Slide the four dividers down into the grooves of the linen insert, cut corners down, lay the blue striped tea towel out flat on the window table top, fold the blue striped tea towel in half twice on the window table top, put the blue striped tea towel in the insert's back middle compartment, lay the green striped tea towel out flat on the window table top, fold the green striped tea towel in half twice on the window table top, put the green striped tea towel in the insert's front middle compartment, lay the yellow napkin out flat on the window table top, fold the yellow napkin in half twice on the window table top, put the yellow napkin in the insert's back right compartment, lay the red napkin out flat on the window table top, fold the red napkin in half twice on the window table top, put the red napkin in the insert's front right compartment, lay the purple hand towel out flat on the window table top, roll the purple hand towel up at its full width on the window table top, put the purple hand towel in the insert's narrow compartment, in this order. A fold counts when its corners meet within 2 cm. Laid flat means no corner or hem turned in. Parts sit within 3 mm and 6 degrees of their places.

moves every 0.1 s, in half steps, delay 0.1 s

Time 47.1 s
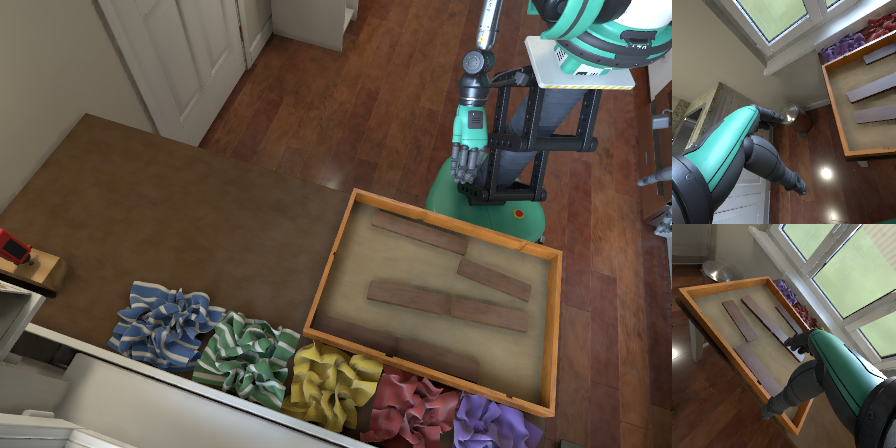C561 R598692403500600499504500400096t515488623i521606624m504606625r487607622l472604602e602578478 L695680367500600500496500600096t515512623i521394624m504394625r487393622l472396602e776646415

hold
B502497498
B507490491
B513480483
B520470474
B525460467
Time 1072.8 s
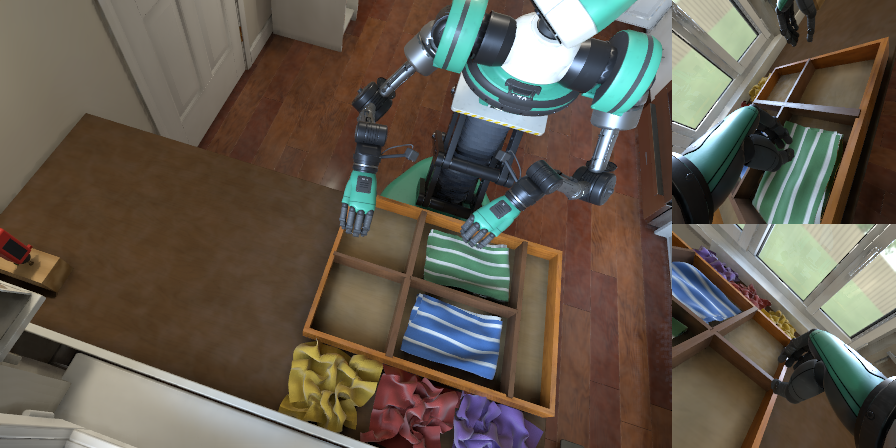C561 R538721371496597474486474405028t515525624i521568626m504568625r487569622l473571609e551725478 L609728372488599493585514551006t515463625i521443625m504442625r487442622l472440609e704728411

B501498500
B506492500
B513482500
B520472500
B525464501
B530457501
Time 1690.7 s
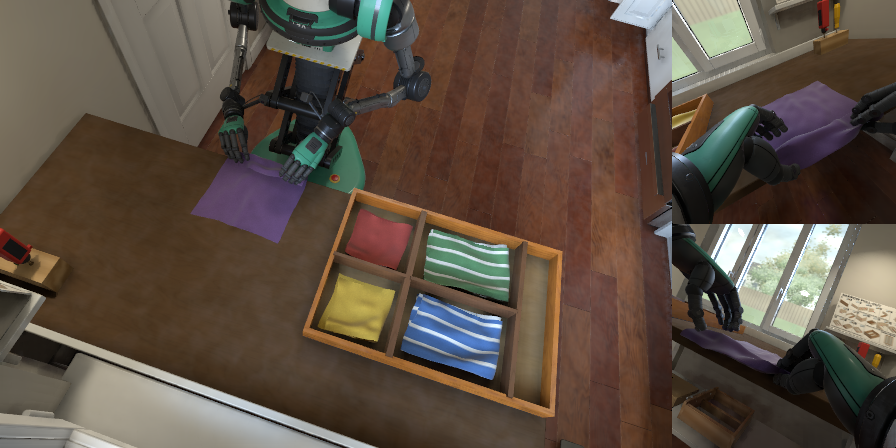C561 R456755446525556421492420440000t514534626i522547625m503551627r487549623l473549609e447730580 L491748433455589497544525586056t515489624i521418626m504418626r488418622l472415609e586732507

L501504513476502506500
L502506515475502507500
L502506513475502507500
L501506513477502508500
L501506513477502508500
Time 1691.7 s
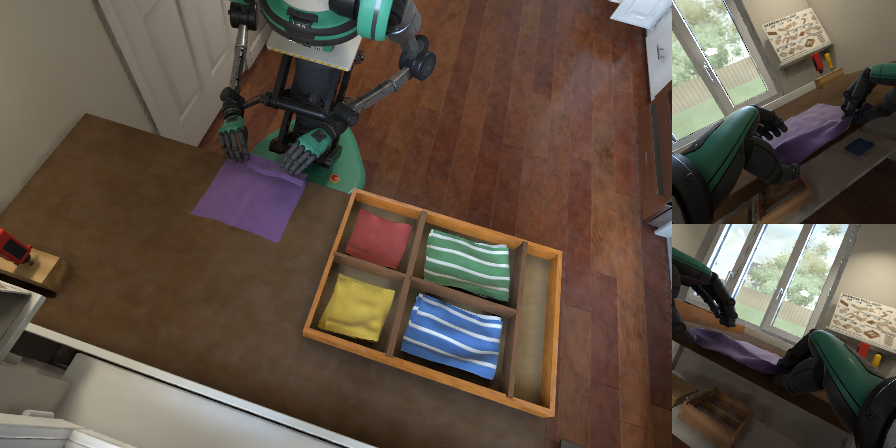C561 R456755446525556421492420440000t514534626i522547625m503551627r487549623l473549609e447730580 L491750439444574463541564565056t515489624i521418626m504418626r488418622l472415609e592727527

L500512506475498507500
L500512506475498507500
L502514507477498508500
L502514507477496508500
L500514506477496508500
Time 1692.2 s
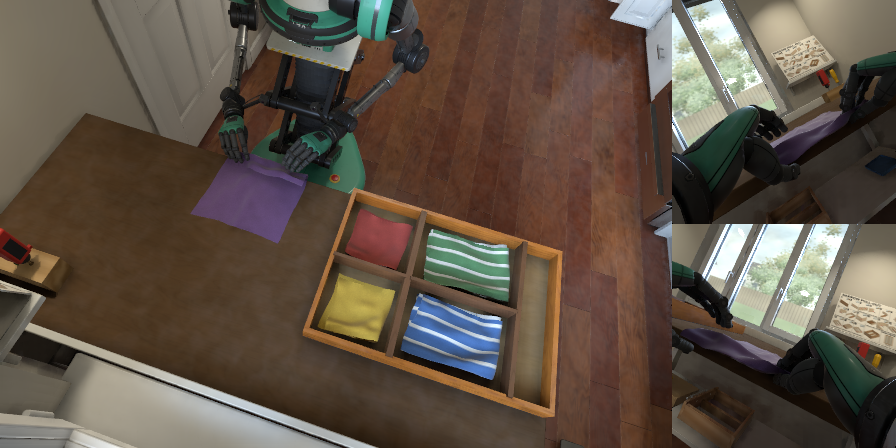C561 R456755446525556421492420440000t514534626i522547625m503551627r487549623l473549609e447730580 L491753440440560447535579550056t515489624i521418626m504418626r488418622l472415609e587727535

L500514506477496508500
L500512506477498508500
L499514504477498508500
L495512495479498507500
L494510486482498505500
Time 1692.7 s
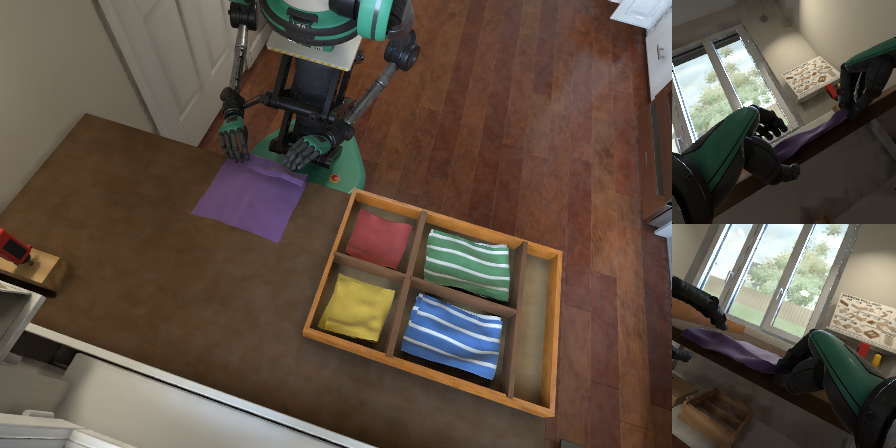C561 R456755446525556421492420440000t514534626i522547625m503551627r487549623l473549609e447730580 L492755441438543434527590533056t515489624i521418626m504418626r488418622l472415609e580728539

L492506477
L493502475498500501500
L493498479
L496500486500500500500
hold
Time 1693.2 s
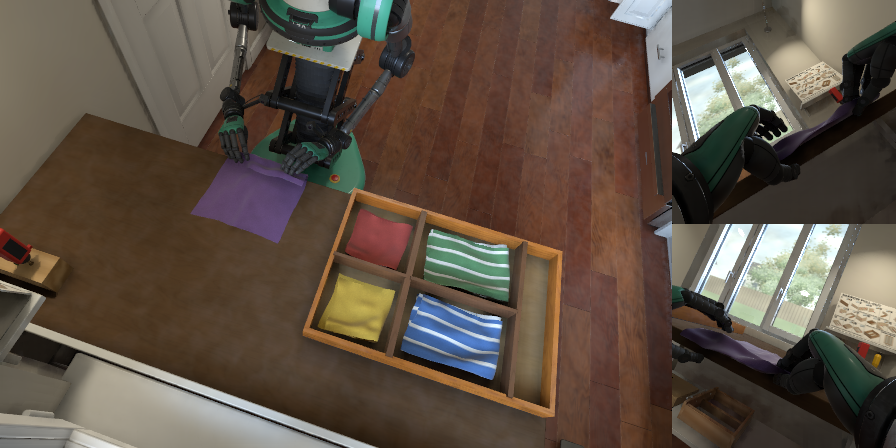C561 R456755446525556421492420440000t514534626i522547625m503551627r487549623l473549609e447730580 L490756436437537431525593527056t515489624i521418626m504418626r488418622l472415609e576731534

hold
hold
L500496500
L501492498
L501488496
L503486497
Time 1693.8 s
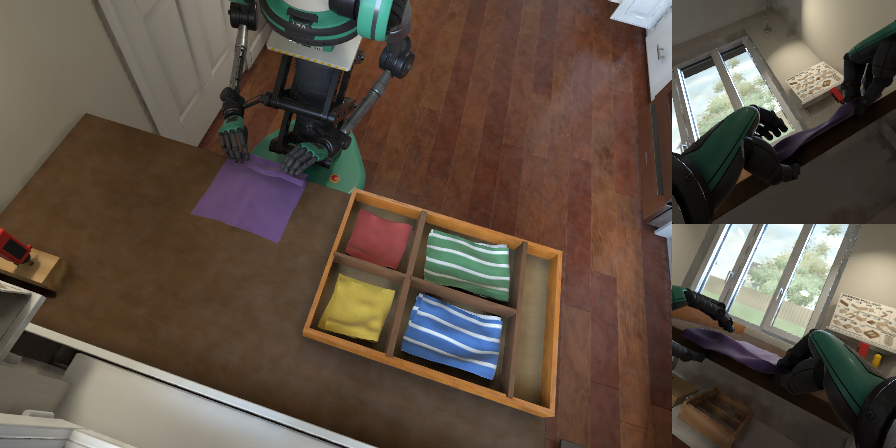C561 R456755446525556421492420440000t514534626i522547625m503551627r487549623l473549609e447730580 L490755435437537431525593527056t515489624i521418626m504418626r488418622l472415609e576732534

L503484497
L503482497
L503486497
L501490496
L501494498
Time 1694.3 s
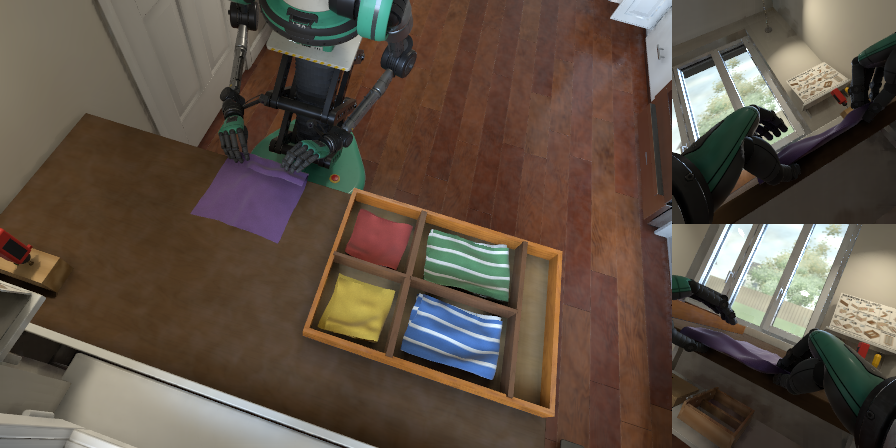C561 R456755446525556421492420440000t514534626i522547625m503551627r487549623l473549609e447730580 L490751435437537431525593527056t515489624i521418626m504418626r488418622l472415609e578731534

hold
L500500500
hold
Lt500496500i500502500m500503500r500503500l500503500
L499506502t500494500i500505500m500505500r500505500l500506500
L501512504m500505500r500505500
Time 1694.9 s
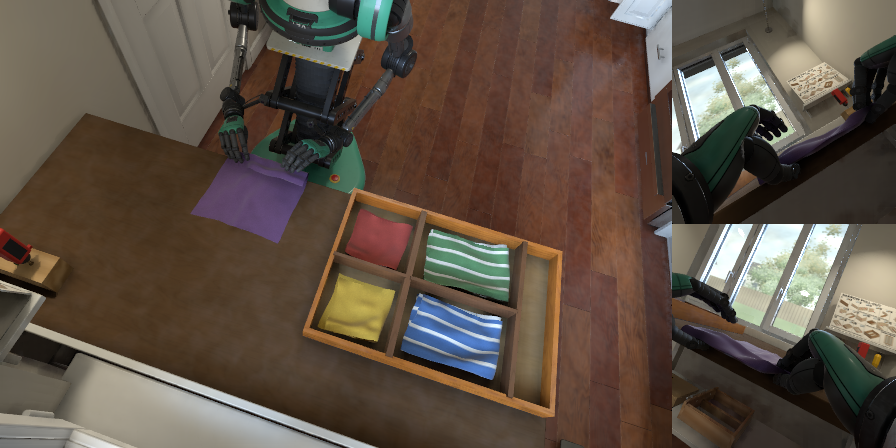C561 R456755446525556421492420440000t514534626i522547625m503551627r487549623l473549609e447730580 L491751434437537431525593527053t515487624i521419626m504420626r488419622l472417609e578731534

L502514507t500495500i500505500m500506500r500505500l500505500
L503512505500498500500t500496500i500506500m500506500r500505500l500506500
L503512505t500496500i500506500m500506500r500505500
L503512505t500496500i500506500m500506500r500505500l500505500
Lt500496500i500506500m500506500r500506500l500505500
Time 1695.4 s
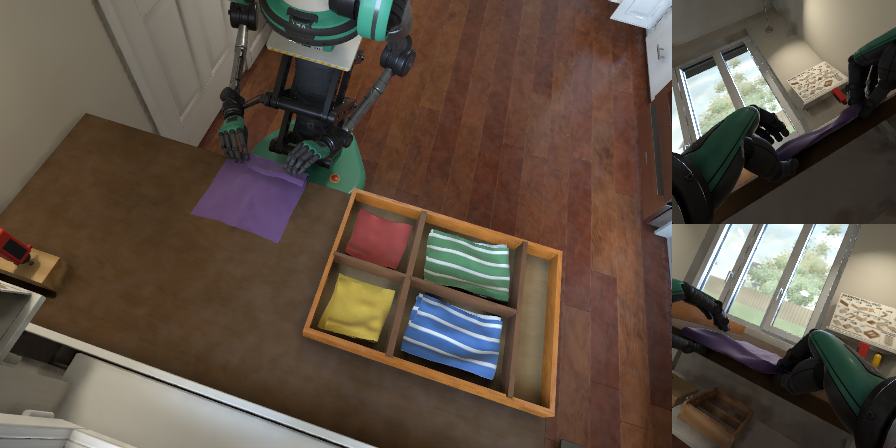C561 R456755446525556421492420440000t514534626i522547625m503551627r487549623l473549609e447730580 L491754436438537431525593527036t515480624i521428626m504429626r488427622l473426609e577731535

L500504500t500496500i500506500m500506500r500505500l500505500
Lt500496500i500506500m500506500r500506500l500505500
Lt500496500i500506500m500506500r500506500l500505500
Lt500496500i500506500m500506500r500506500l500505500
Lt499495500i500506500m500506500r500506500l500505500
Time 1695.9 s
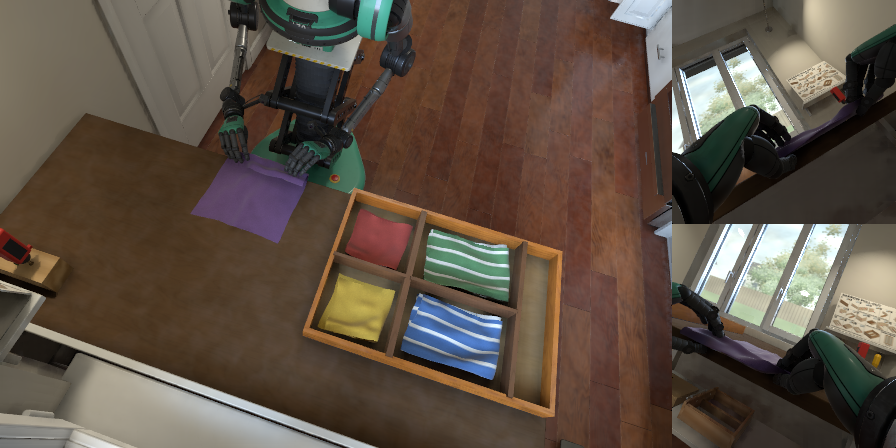C561 R456755446525556421492420440000t514534626i522547625m503551627r487549623l473549609e447730580 L491755436438537431525593527021t516474624i521438626m504439626r488437622l473434609e577731535

Lt499495500i500507500m500506500r500506500l500505500
Lt500495500i500507499m500506499r500506500l500505500
Lt500495500i500507499m500506499r500506500l500505500
Lt500495500i500506500m500506500r500506500l500505500
Lt500495500i500505500m500505500r500506500l500505500
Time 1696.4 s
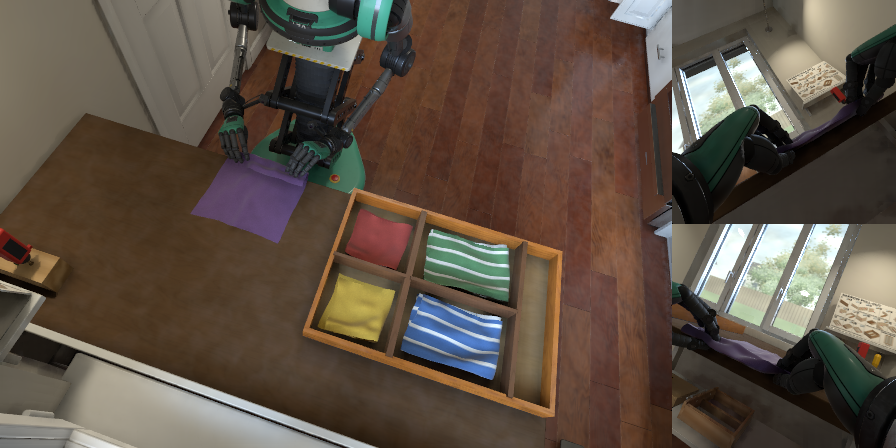C561 R456755446525556421492420440000t514534626i522547625m503551627r487549623l473549609e447730580 L491755436438537431525593527004t515467625i521448625m504448625r488446622l473442609e577731535

Lt500494500i500505499m500504500r500506499l500505500
Lt500492499l500505500
Lt500495499i500502499m500502499l500505500
Lt500490497i500505498m500504498
Lt501486495i499507497m500505497
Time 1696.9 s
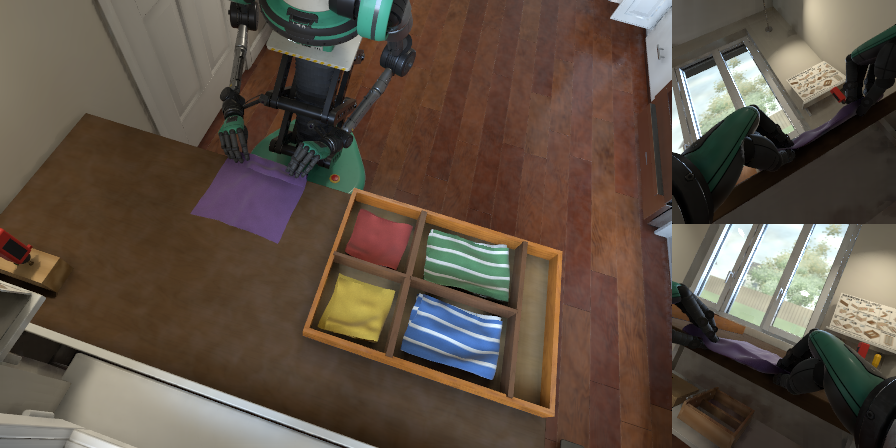C561 R456755446525556421492420440000t514534626i522547625m503551627r487549623l473549609e447730580 L491755436438537431525593527001t515466626i521451625m504450627r488453621l472450609e577731535

Lt501483495i499508497m500506497
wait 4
R501504502 L501498502
R502504507 L502496507502500499500
R503502511502500499500 L504498514505500497500t501486496i499507498m501505498
R505500518t502515496 L507498519507500498500t501489497i500505498m501504498
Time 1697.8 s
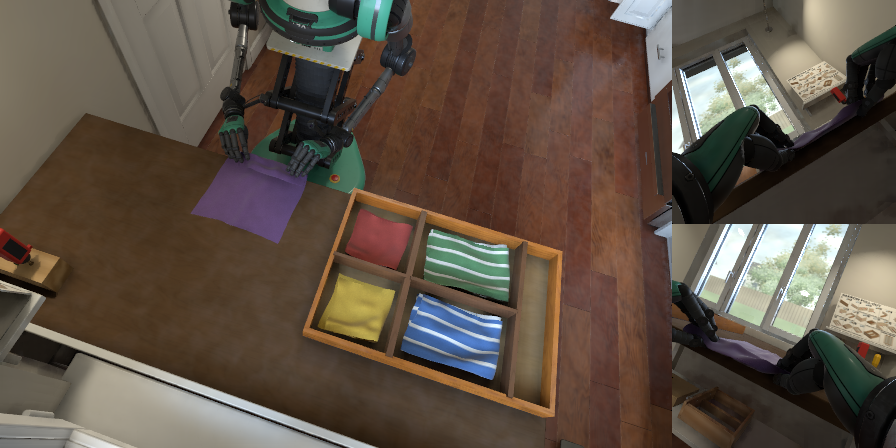C561 R457755447525557421492420440000t514534626i522547625m503551627r487549623l473549609e447730580 L492755437438537431525593528000t515465625i521451625m503451626r488453621l472451609e577730536

R508500523t502516495i498494498 L509496521507502498500t500491497
R507498525t502518494m502493496 L509496521509502498500
R507498525i499493497 L508494523509500496500t500490497
R507498525 L508496523509500496500
R507500525 L508498523509500496500
